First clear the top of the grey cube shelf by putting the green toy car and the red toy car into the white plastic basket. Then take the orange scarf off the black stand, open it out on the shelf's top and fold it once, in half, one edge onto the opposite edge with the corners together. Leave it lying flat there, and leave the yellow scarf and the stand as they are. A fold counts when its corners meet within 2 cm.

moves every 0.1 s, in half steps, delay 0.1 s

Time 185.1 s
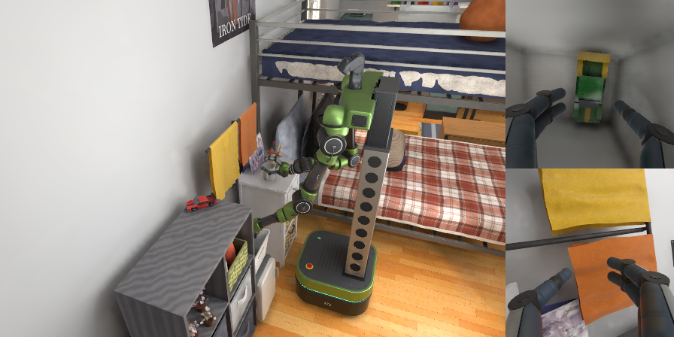C533 R512764682405469512530405496050t500466646i512533647m488533647e645779715 L483877626487599505538500592069t500544646i512457647m488458646e557776605

R503448500e500448500 L500448500e497448500
R503450500e500448500 L503448500e497448500
R500448500e499448498 L503448500e497446500
R500448500e499446498 L503446500e497446500
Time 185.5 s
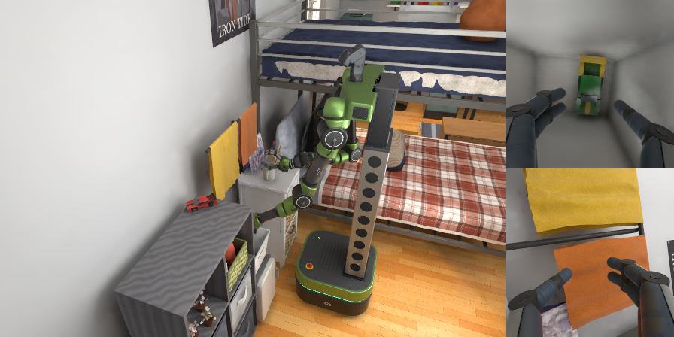C533 R512756682405469512530405496050t500466646i512533647m488533647e645770715 L483868626487599505538500592069t500544646i512457647m488458646e557767605

R501444502e499446498 L500444500e500446500
R503444500e500448500 L500444500e500448500
R503446500e500448500 L502448499e497448500
R503450500e500448500 L503448500e497448500
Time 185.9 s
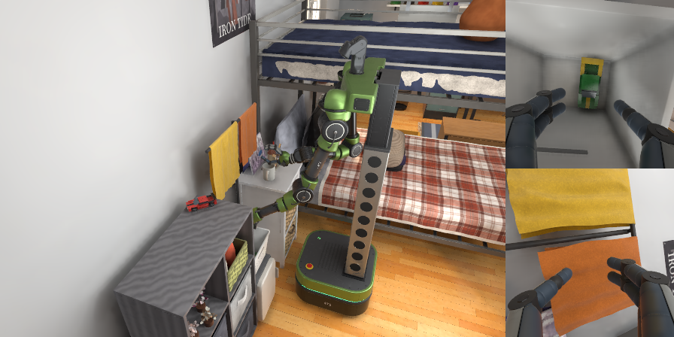C533 R512746682406469512530405496050t500466646i512533647m488533647e645761715 L483859626487599505538500592069t500544646i512457647m488458646e557758605

R503450500e500448500 L503448500e497446500
R503448500e500448500 L501446502e498446501
R503448500e500448500 L500450500e496446501
R503456500e500448500 L500456500e490444501
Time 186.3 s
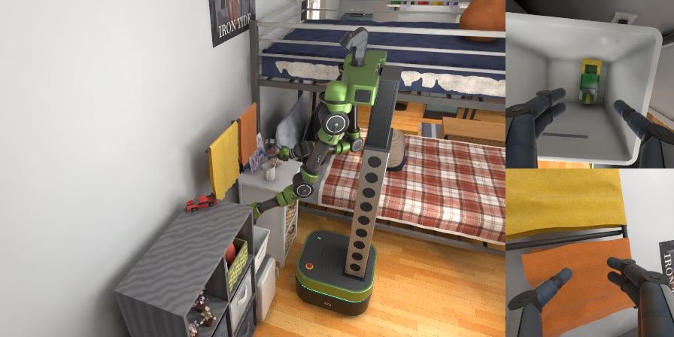C533 R512738682405469512530405496050t500466646i512533647m488533647e645752715 L483850626487599505538500592069t500544646i512457647m488458646e557749605

R503470500e500458500 L502470499e489454499
L503482500
hold
hold
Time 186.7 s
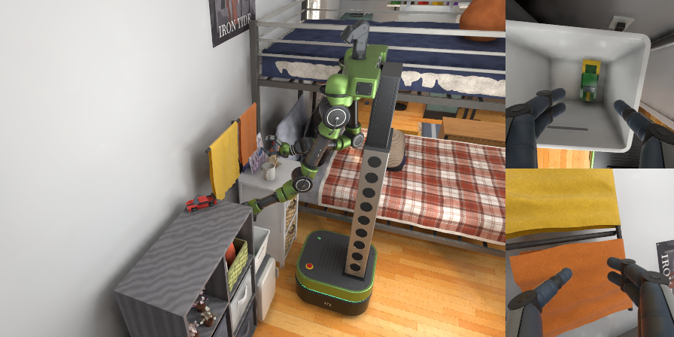C533 R512734682406469512530405496050t500466646i512533647m488533647e645747716 L483846626487599505538500592069t500544646i512457647m488458646e556743605

hold
L500498500
hold
L500496500t500504500i500496500m500495501
L499488498500496500500t500509500i500491500m500490501
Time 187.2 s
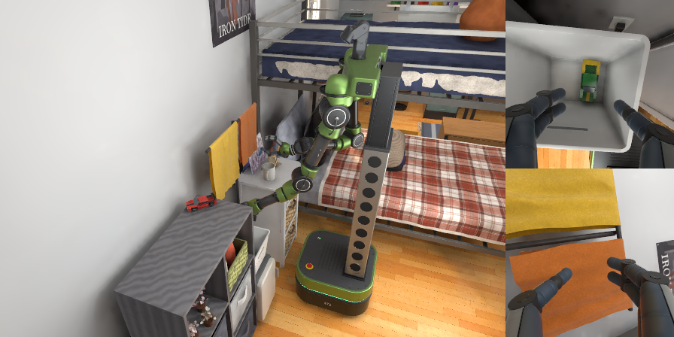C533 R512734682406469512530405496050t500466646i512533647m488533647e645747716 L483846626487599505538500592070t500545646i512457647m488457646e556743605

L500478497500490497500
L498462494499482496500
L495448491499476496500
L492430488500468494500
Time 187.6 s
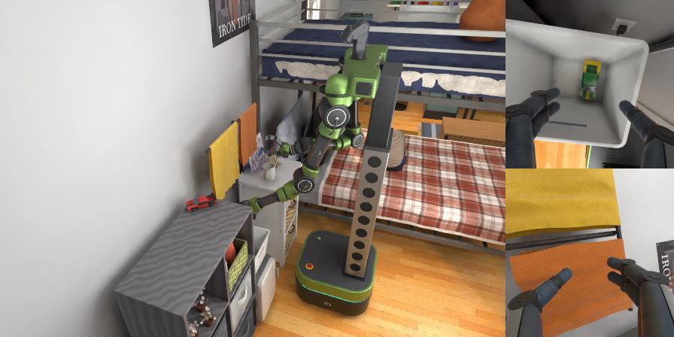C533 R512734682406469512530405496050t500466646i512533647m488533647e645747716 L483841625489599504530500595086t500553646i512449647m488449647e560745605

L491416487501462492500
L490402482501458492500
L491396481501456492500
L493390477503454492500
